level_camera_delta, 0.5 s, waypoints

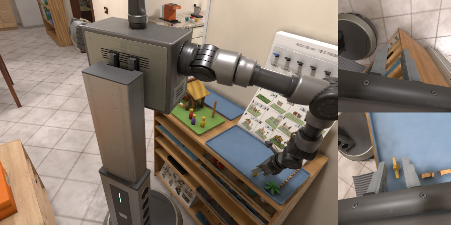R 450 805 655, -31 86 40, 79 0 61, 29. L -284 728 1281, 0 100 0, 47 -1 88, 25. Base. Camera 862, 2 59 80, 100 -4 0

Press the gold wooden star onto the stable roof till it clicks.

R499518500500500500500 L500500501 B500500500
